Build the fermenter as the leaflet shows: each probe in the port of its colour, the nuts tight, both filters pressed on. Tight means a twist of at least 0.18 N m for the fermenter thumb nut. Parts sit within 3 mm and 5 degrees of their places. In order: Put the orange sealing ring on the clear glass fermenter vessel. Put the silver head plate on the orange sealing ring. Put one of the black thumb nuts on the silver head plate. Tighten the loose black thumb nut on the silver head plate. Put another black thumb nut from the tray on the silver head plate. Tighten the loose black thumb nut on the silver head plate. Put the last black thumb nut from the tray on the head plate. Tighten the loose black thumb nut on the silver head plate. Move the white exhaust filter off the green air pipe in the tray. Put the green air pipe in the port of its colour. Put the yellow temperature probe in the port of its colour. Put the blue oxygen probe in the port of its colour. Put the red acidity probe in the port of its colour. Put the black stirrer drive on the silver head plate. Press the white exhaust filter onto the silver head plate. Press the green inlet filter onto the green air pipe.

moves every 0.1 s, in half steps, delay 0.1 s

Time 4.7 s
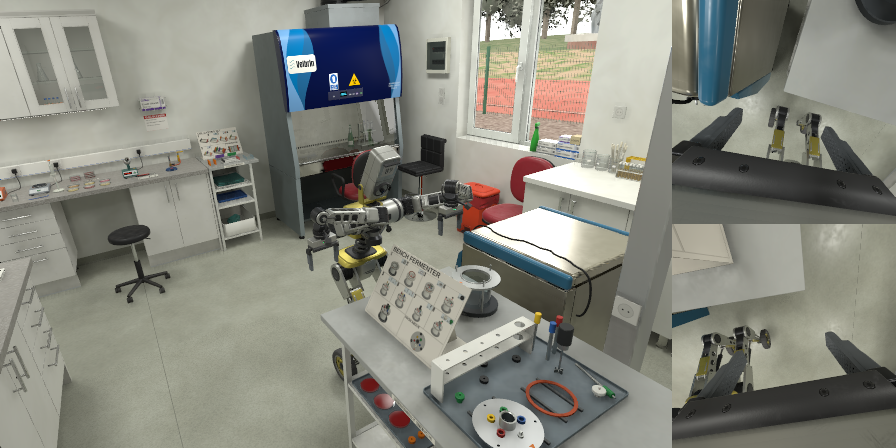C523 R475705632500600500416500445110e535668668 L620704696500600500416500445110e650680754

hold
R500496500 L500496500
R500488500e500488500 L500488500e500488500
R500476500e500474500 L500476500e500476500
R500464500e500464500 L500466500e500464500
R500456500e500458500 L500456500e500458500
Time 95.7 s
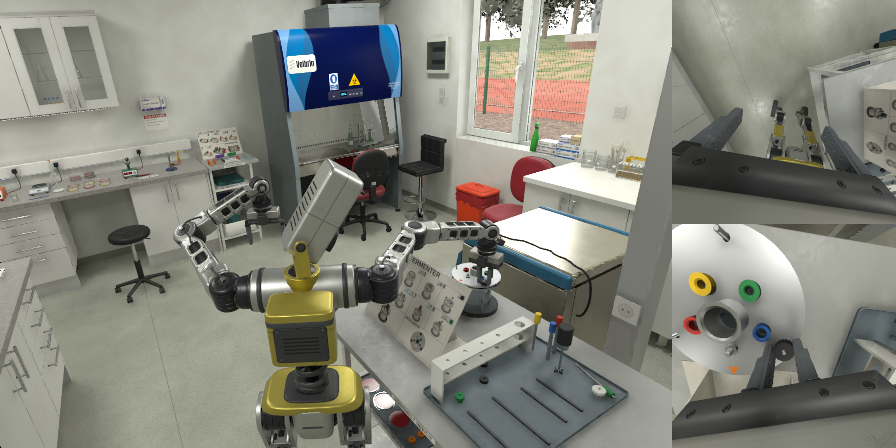C523 R626712592500600500576500435026e557650575 L427659598500600500600500500110e370635567

R500498500500526500500
R500498500500540500500
R500498500500542500500
R498498500500534500500
R498500500500524500500
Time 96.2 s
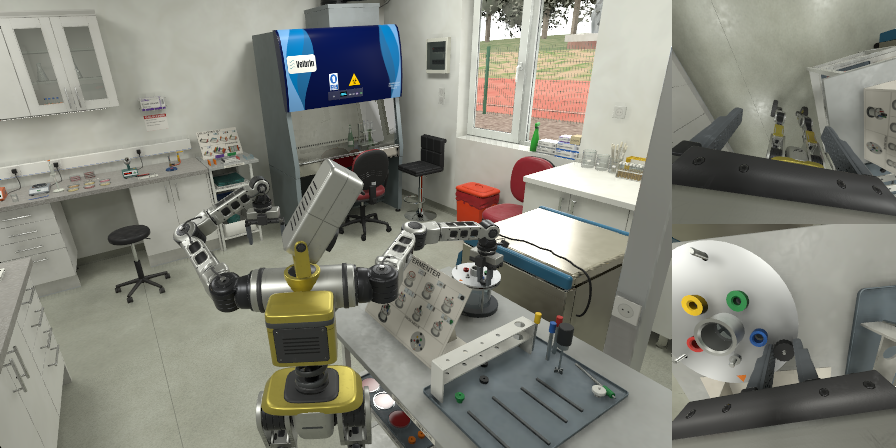C523 R626712592500600500555500417026e557650575 L427659598500600500600500500110e370635567

R498500502500514500500
R500500502500506500500
hold
hold
R500500502500508500500
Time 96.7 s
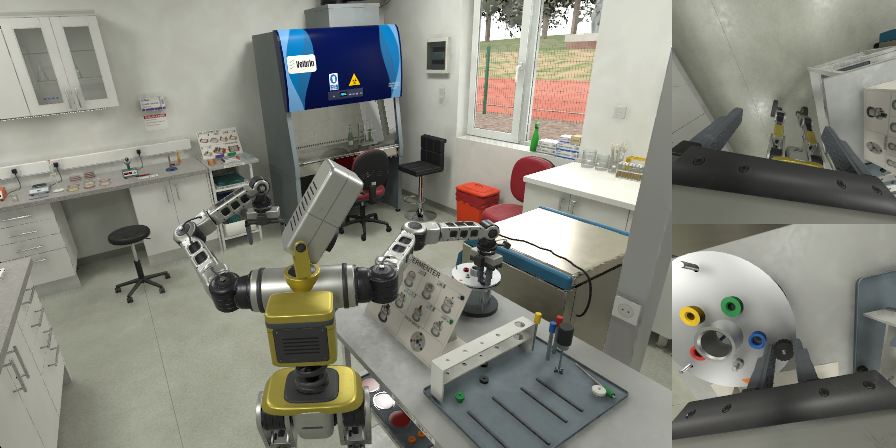C523 R626712592500600500550500413025e557651575 L427659598500600500600500500110e370635567

R500500502500518500500
R498500500500518500500
R498500500500512500500
R498500500500508500500
hold
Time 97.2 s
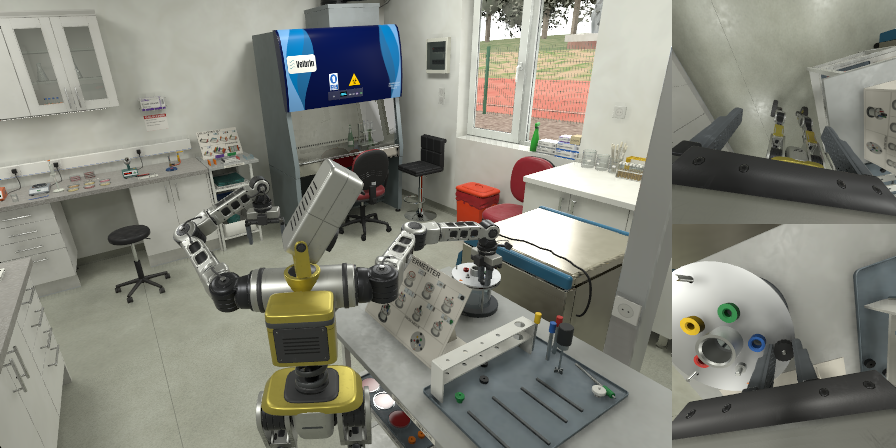C523 R627712592500600500540500408024e557651575 L427659598500600500600500500110e370635567

hold
R498500500500502500514
R498500500500502500505
R497500507502500500500
hold
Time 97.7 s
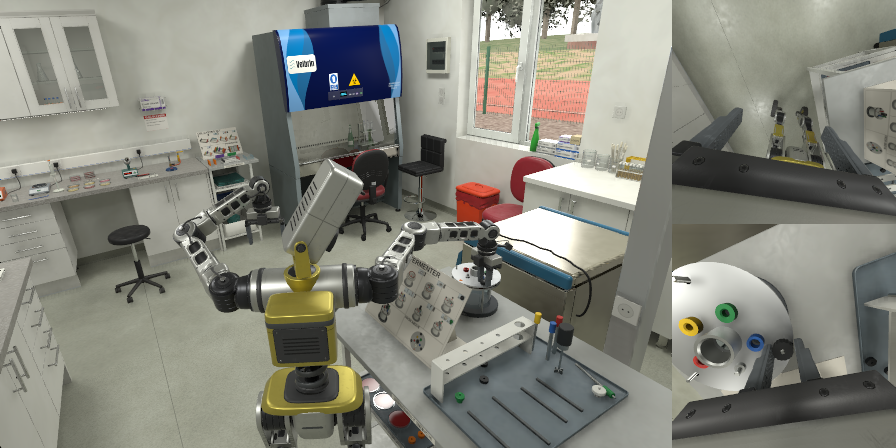C523 R626712592500600500539500408029e556651575 L427659598500600500600500500110e370635567

hold
hold
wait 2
R502468500
R503438494500502500505
R499420475502512502500e497448495
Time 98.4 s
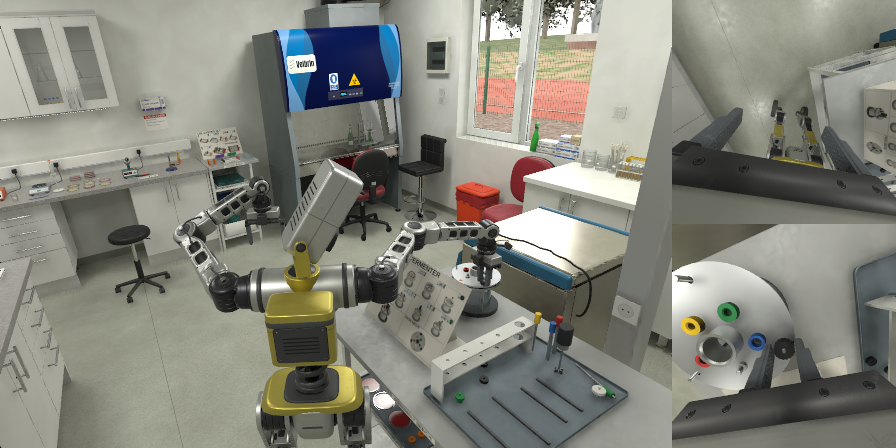C523 R626708592500600500539500408029e556647575 L427659598500600500600500500110e370635567

R492426448501524506500
R488452414502532513500
R485480387501534518500
R483500375502534521500
R483506375504534523500
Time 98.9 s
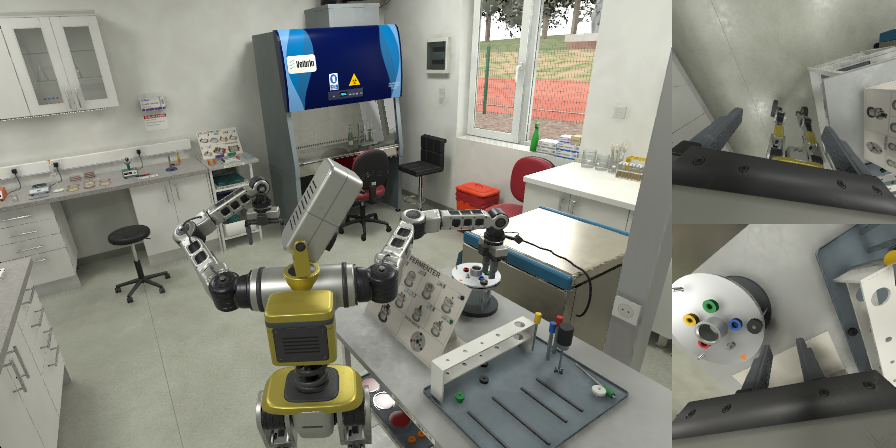C523 R624695572490599502515504401034e558638573 L427659598500600500600500500110e370635567

R483512379504534523500
R484516383502534523505
R484520383502532521500
R484520383502532521500
R489520386502532521500
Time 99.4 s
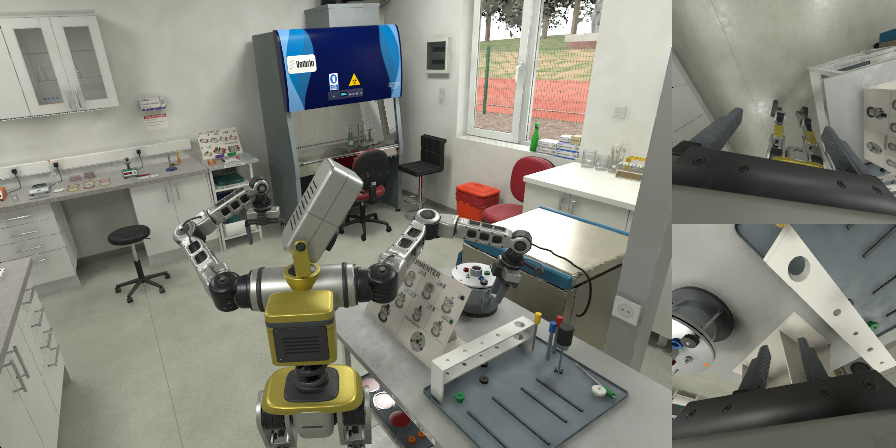C523 R619699540473596512483508402039e571637563 L427659598500600500600500500110e370635567

R495522389502534523500
R496534393502534521500
R492548395502534519500
R484562403501534518500
R475574416501534516500
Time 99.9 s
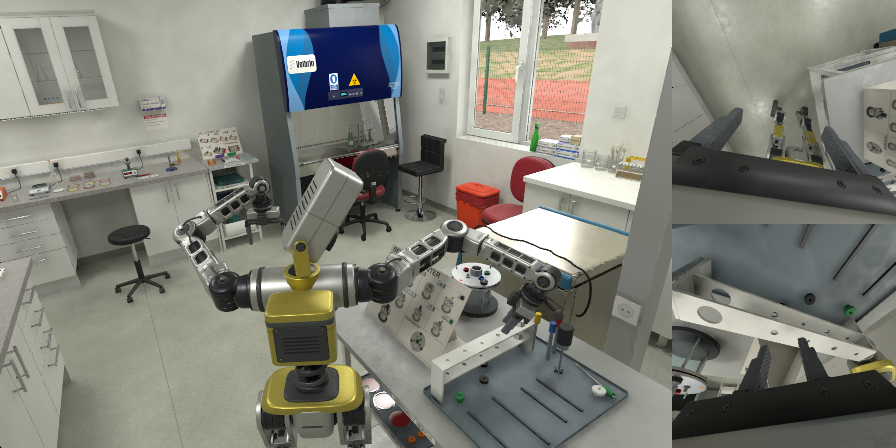C523 R617708511461589525452504412039e588644544 L427659598500600500600500500110e370635567

R466588445502530513500
R460596474503524507500
R458586496500516502500
R462568507498508502500
R476538508
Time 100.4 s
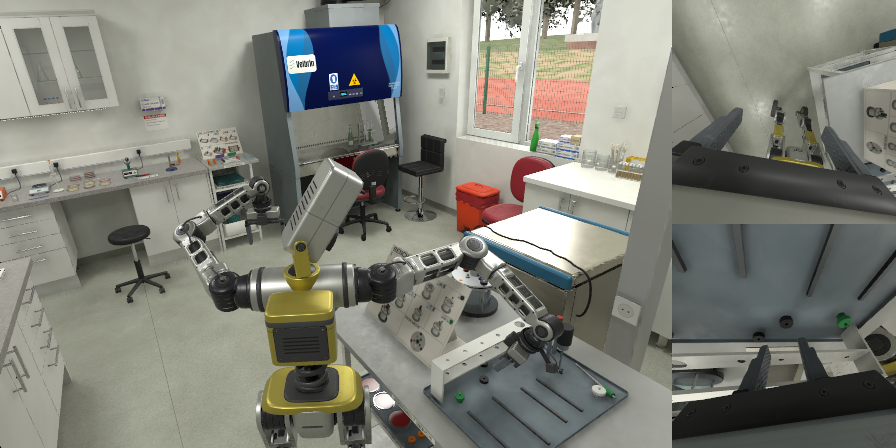C523 R607731502460585535434500425039e593649534 L427659598500600500600500500110e370635567

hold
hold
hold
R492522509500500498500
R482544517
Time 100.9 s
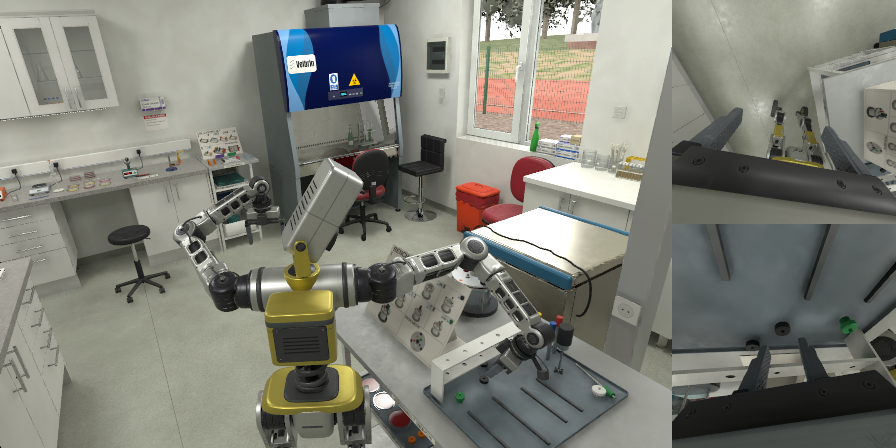C523 R605734503460585535434500425039e593649534 L427659598500600500600500500110e370635567

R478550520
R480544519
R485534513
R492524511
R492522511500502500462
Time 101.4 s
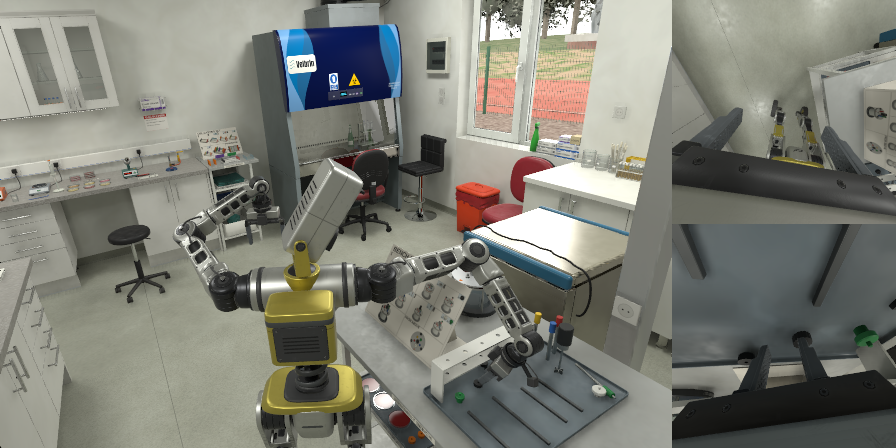C523 R601744506461585534434500425038e594650533 L427659598500600500600500500110e370635567

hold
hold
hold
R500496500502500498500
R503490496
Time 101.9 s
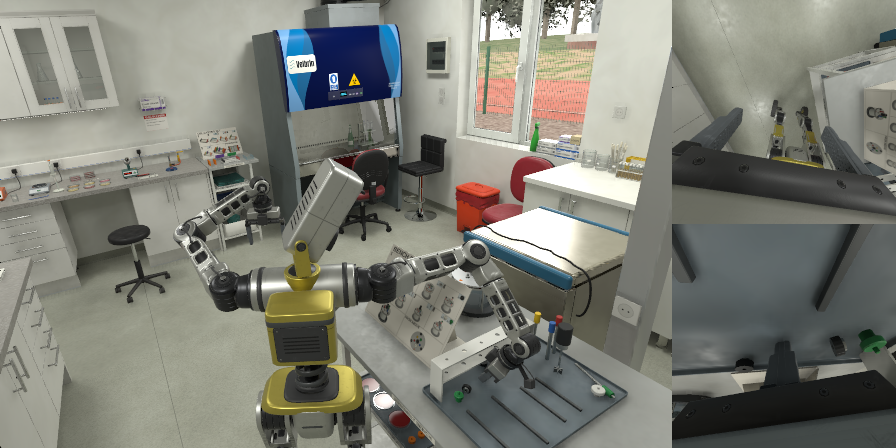C523 R600747508461585535433500425000e594650533 L427659598500600500600500500110e370635567

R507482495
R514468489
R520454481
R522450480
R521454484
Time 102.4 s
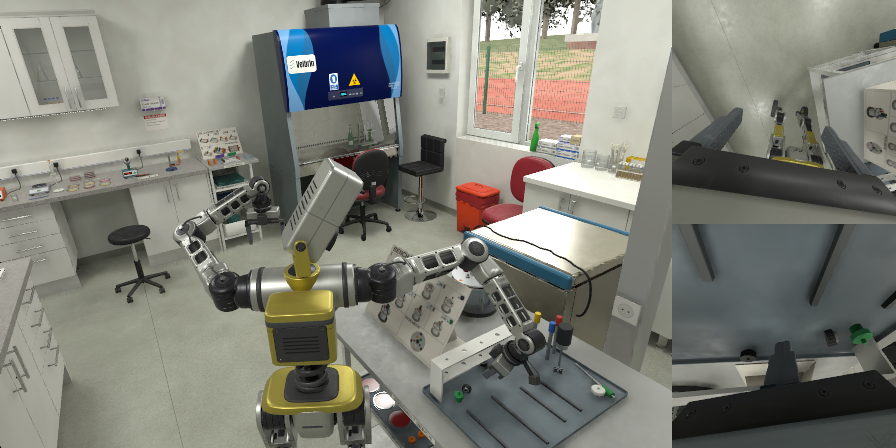C523 R603739505461585535434500425000e593649535 L427659598500600500600500500110e370635567

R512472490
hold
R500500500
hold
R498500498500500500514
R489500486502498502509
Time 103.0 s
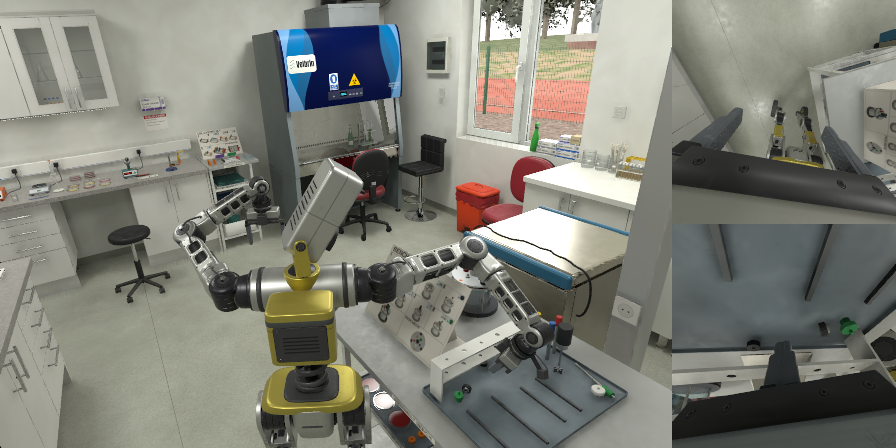C523 R605734503461585535433500425000e593648535 L427659598500600500600500500110e370635567

R473498470503494505522
R455500457508484512500
R446504453511478516518
R450512466510480514500
R463518483506486509500
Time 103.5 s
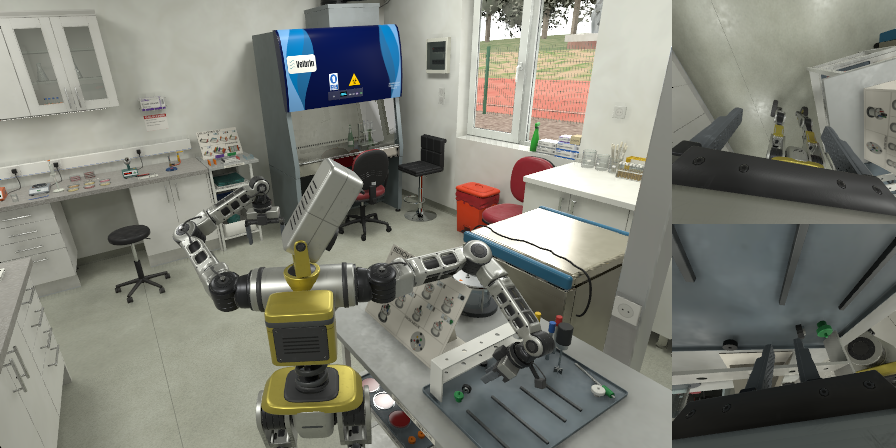C523 R595734494450579535443500418028e596651528 L427659598500600500600500500110e370635567

R478512496
R492504498
hold
hold
R488516508500500500497
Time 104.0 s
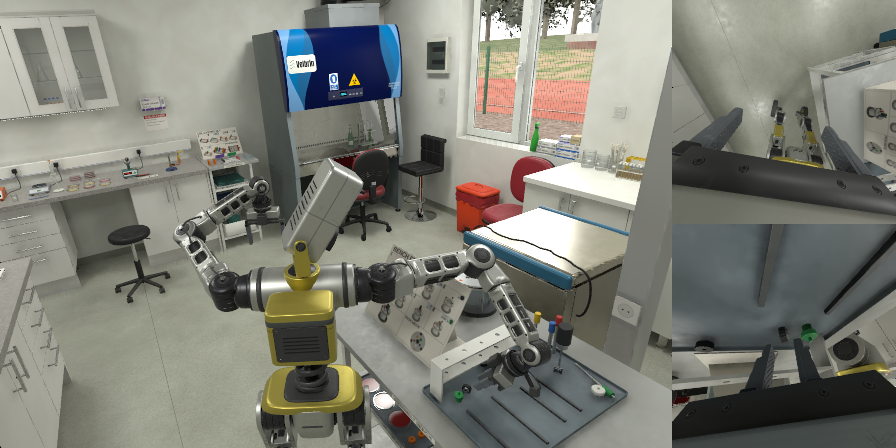C523 R591736493446577534446500416028e596651526 L427659598500600500600500500110e370635567

R477532514500498500507
R472538517
R475536515500500500500
R479528512
R486518510
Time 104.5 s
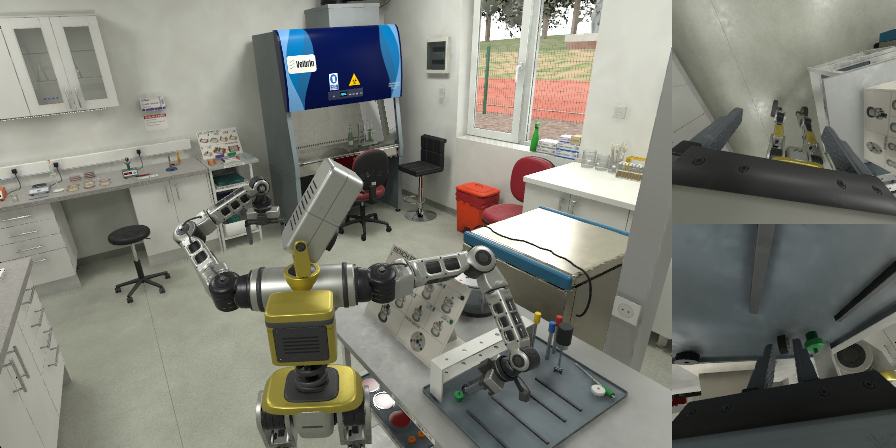C523 R585745497446577534447500415025e596652525 L427659598500600500600500500110e370635567

R493508505
hold
R500500500
R500500500500500500475
hold
hold
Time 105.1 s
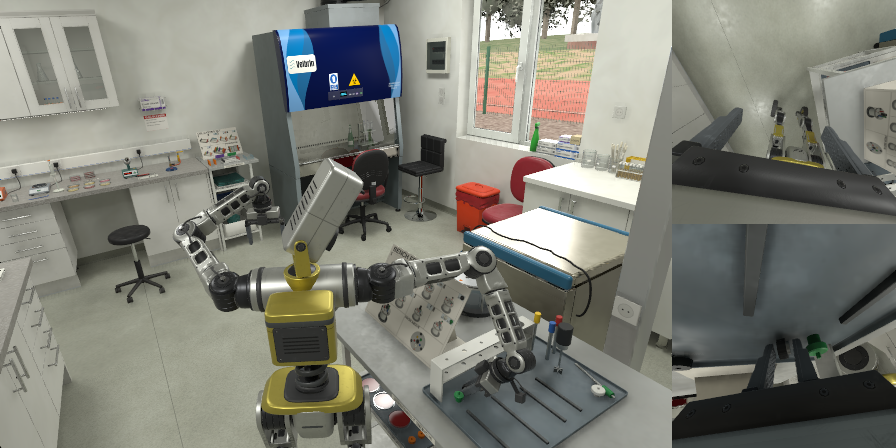C523 R584746497446577534447500415014e596652525 L427659598500600500600500500110e370635567

hold
R502498500
R505492497
R509482494
R519468487
R528458483
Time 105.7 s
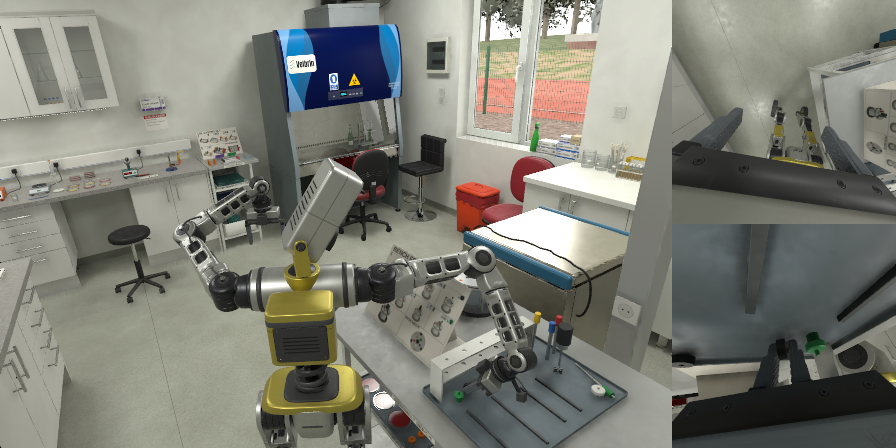C523 R586743497446577534447500415015e596651526 L427659598500600500600500500110e370635567

R532454482
R528458483
R516474489
hold
hold
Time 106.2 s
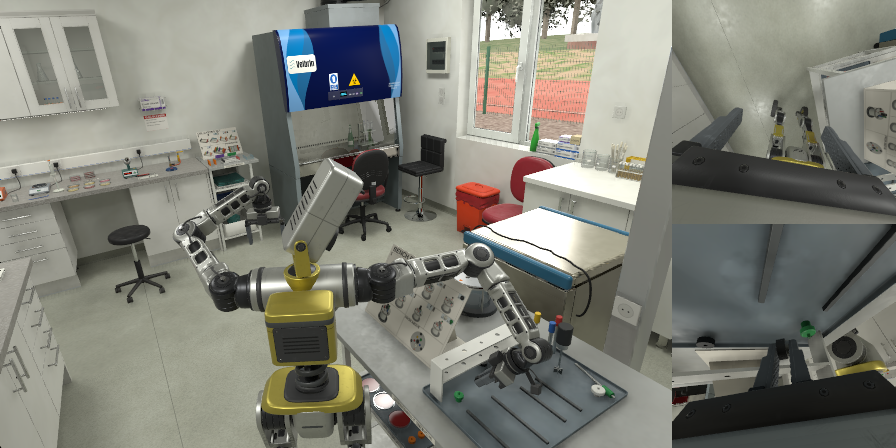C523 R592734493446577534447500415015e596651527 L427659598500600500600500500110e370635567

hold
hold
R506502479498508500500
R511502455498518500500
R518506436498532500500
R522514429498544500500
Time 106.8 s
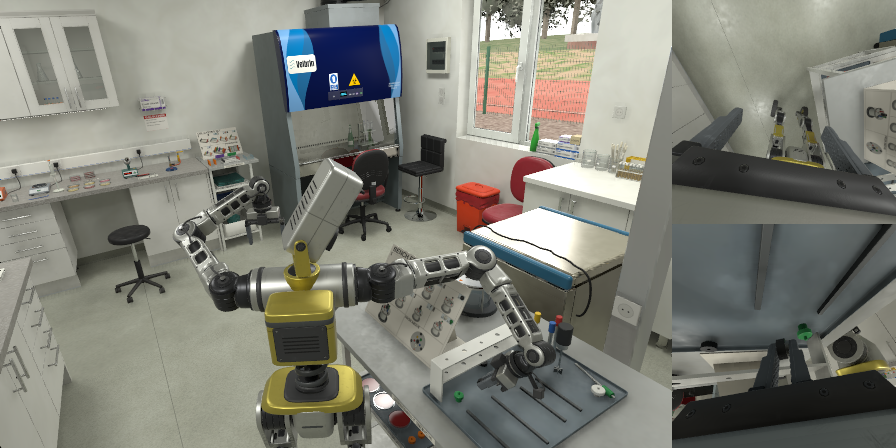C523 R593734487449577538439499420015e597653519 L427659598500600500600500500110e370635567

R519524434500548500500
R514534450502542498500
R509538473502526498500
R504536491
R502522498
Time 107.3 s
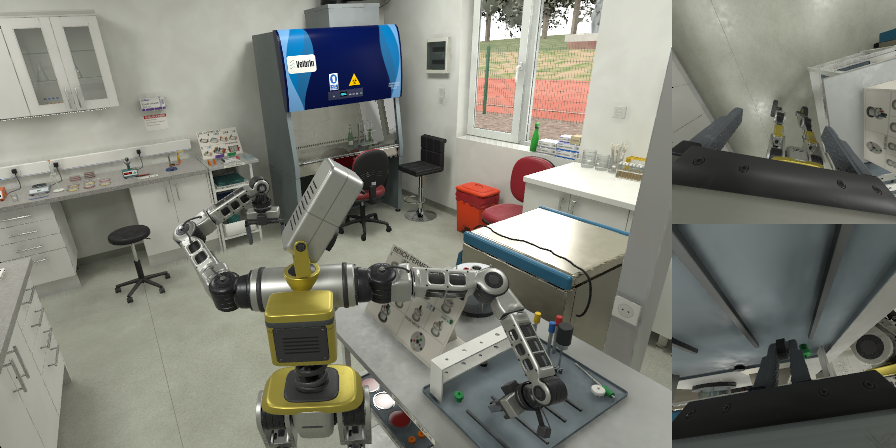C523 R597742474464577554417500445015e598659500 L427659598500600500600500500110e370635567

hold
R500502500
hold
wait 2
R496506497
R495512495
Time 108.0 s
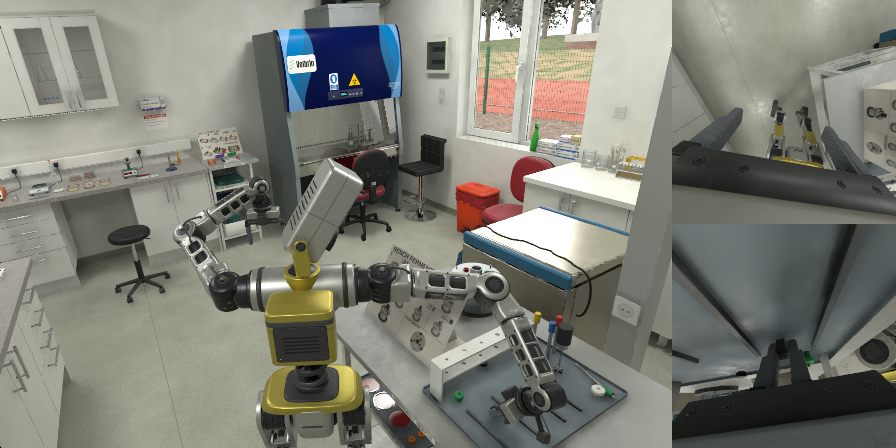C523 R597744474464577553417500444015e597659499 L427659598500600500600500500110e370635567

R497512495
R500508498
hold
hold
R500504500500500500514
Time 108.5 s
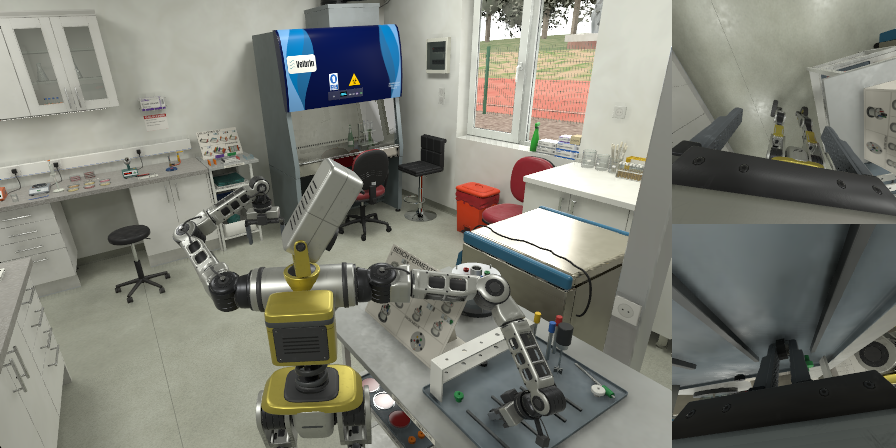C523 R597746473464577553417500444015e597660497 L427659598500600500600500500110e370635567

R500502500500500500509
hold
hold
R500500500
hold
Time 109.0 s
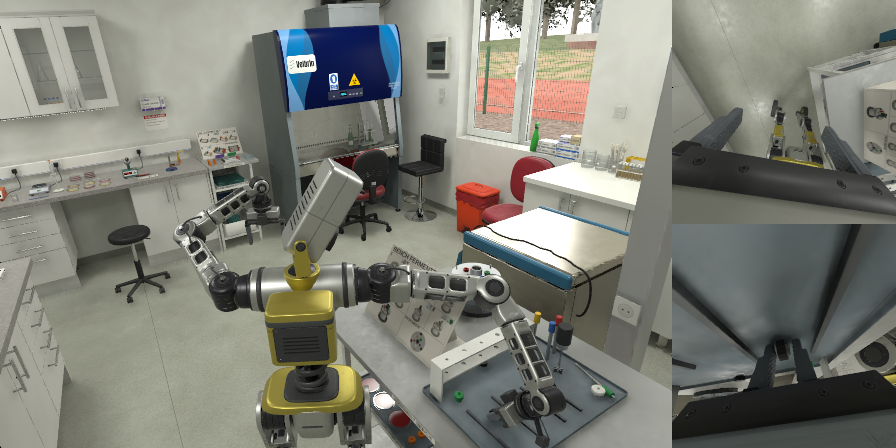C523 R597747473464577553417500444024e597660497 L427659598500600500600500500110e370635567

hold
R511476484
R523452468500498500504
R525446464502482500500
R523454476502462500503
R520470494502446500500
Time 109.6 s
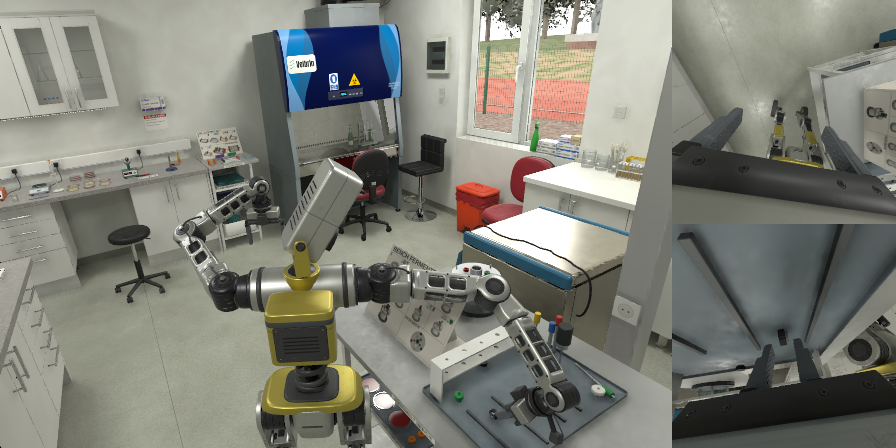C523 R602737467457576548425500434031e597659496 L427659598500600500600500500110e370635567

R515482509502438500500
R511490518502434500500
R508494522502432502504
R508496524501432504500
R508498524499434504500
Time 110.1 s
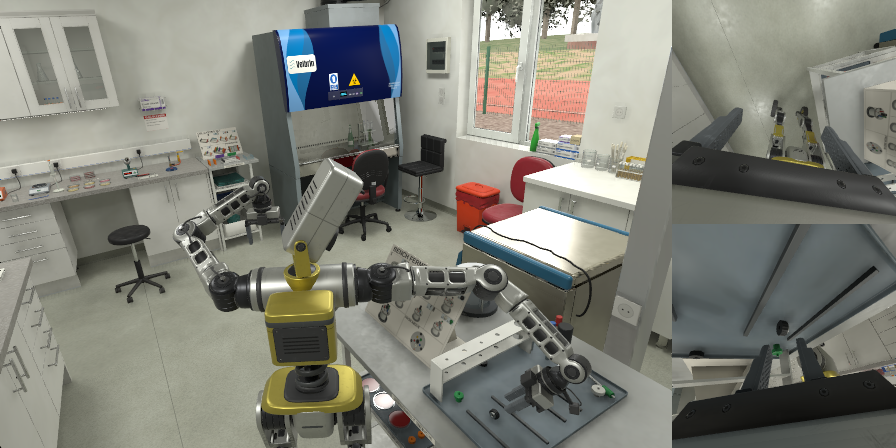C523 R605734471436575517476501403035e598656508 L427659598500600500600500500110e370635567

R506498523499434504500
R506498523499434506505
R506502522499434506500
R504508519497436506500
R500514512497444504500
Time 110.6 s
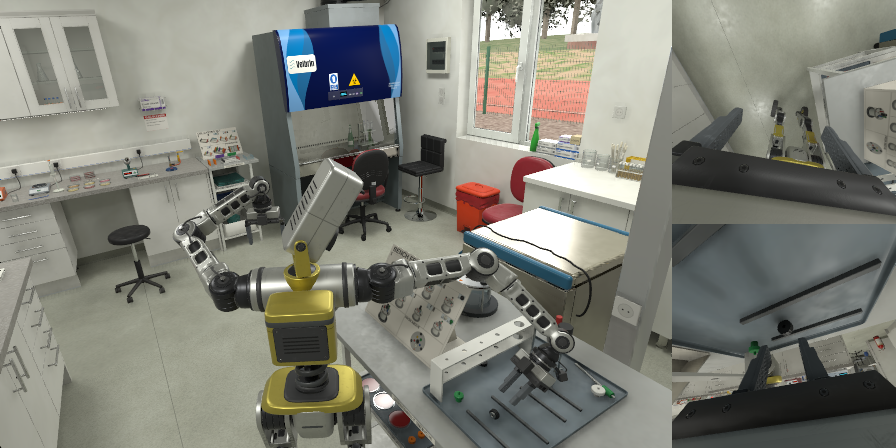C523 R606734477435572475536500407040e596651525 L427659598500600500600500500110e370635567

R495516505499456504500
R494510499500474502500
R498504500
hold
hold
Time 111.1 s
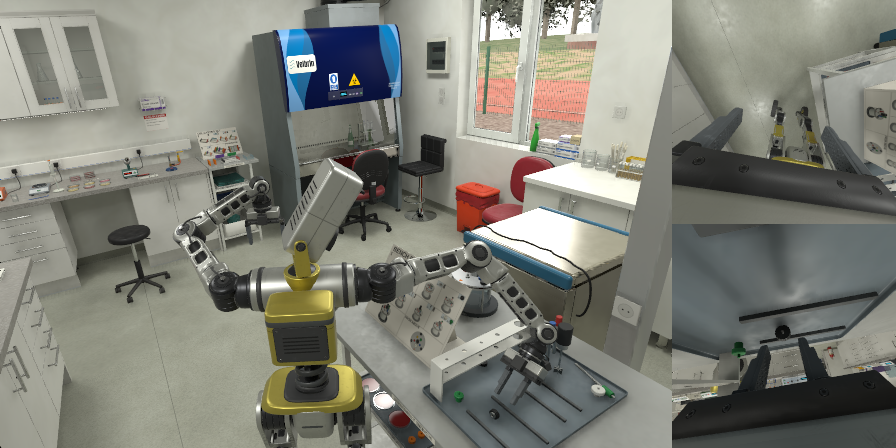C523 R605736477441571461555500416040e595650531 L427659598500600500600500500110e370635567

R485516493500500500500
R470532484
R465538479
R469534482500498500500
R476526485
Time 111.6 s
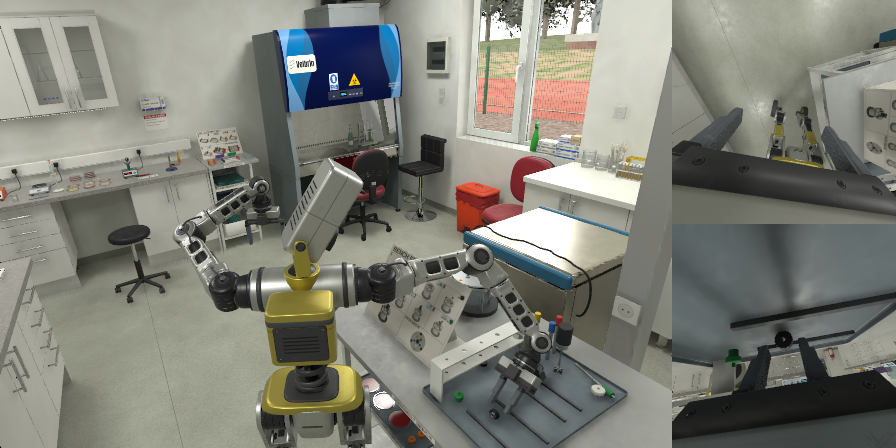C523 R599743474441571461555500417040e595652529 L427659598500600500600500500110e370635567

R483518491500500500500
R491510494
hold
hold
R500500500500500500460
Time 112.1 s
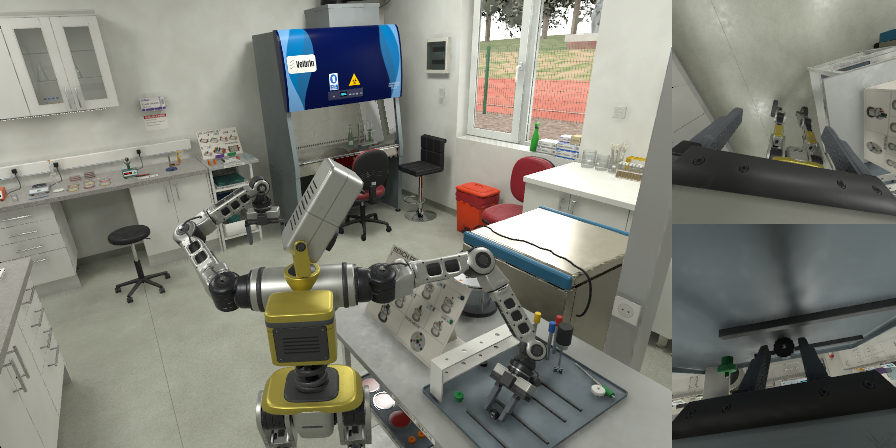C523 R597746472441571461555500417040e596653527 L427659598500600500600500500110e370635567

hold
R500500502
hold
R500498500
R500486500
R500472500
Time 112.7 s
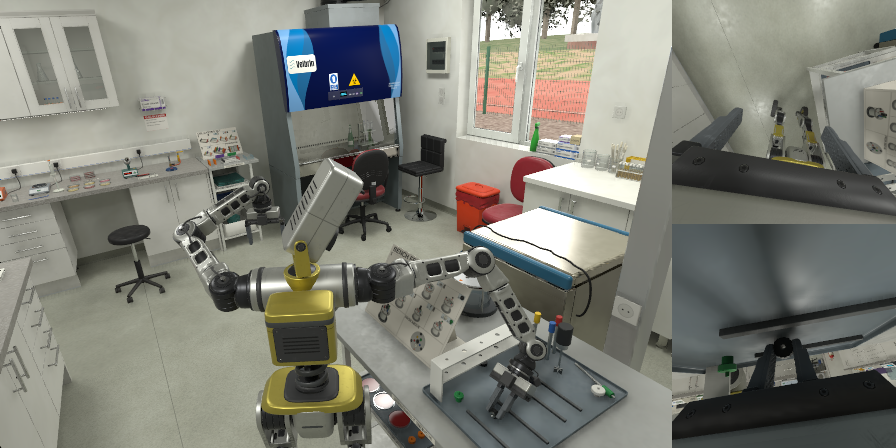C523 R596745472441570461555500417024e596652528 L427659598500600500600500500110e370635567

R502454500
R500446500
R500462502
hold
hold
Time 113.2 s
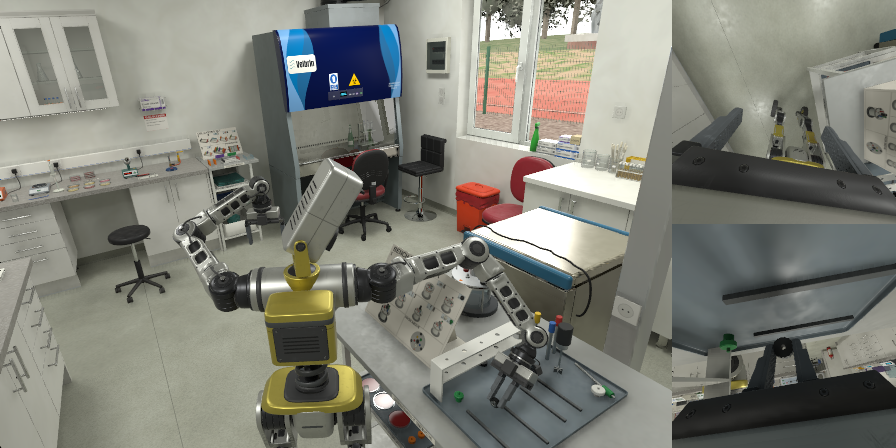C523 R597735473441571461555500417024e594648534 L427659598500600500600500500110e370635567

hold
hold
R501472496
R503442493
R507414495502500498500
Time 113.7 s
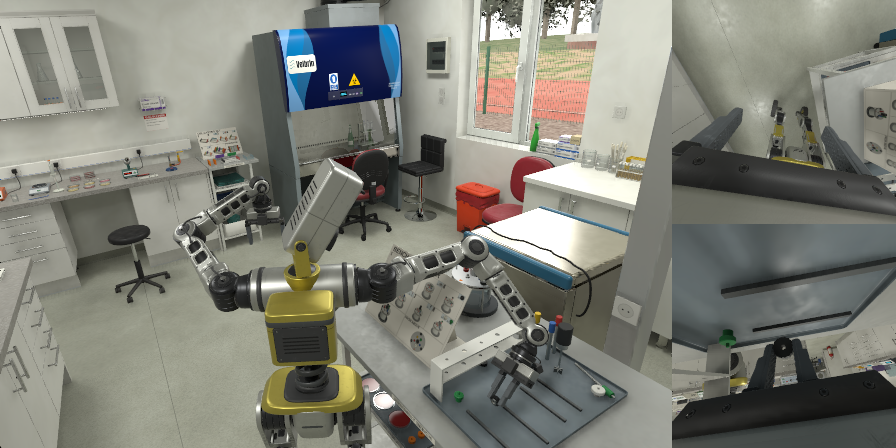C523 R597730472441571461555500417024e592646536 L427659598500600500600500500110e370635567

R507396497
R504382499e476456532
R502378498e474456528
R500376500498500502500e475462526
R496380501e477466522
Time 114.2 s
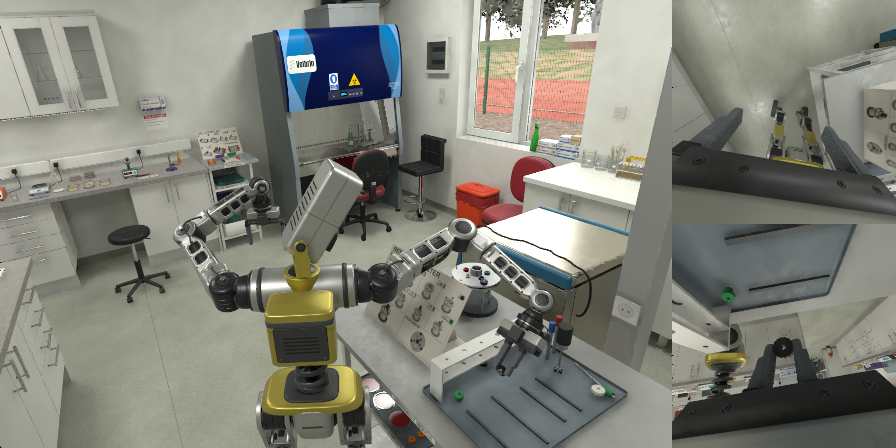C523 R598700471442572461555500417024e586635544 L427659598500600500600500500110e370635567

R493400503497500504500e481472517
R491426502
R494460501
R498486500
hold
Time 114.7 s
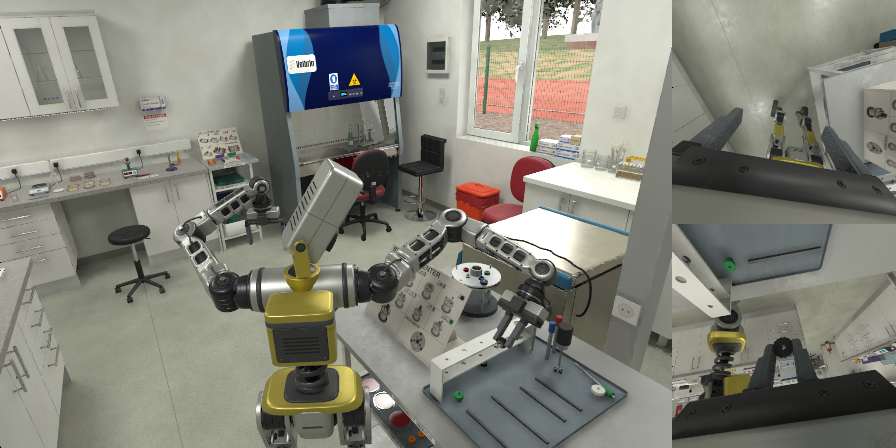C523 R597683472441570461555500417024e583630547 L427659598500600500600500500110e370635567

hold
B500500501
B500500510
B500500527
R500500502 L498500500 B500500545
R499498504 B500500557
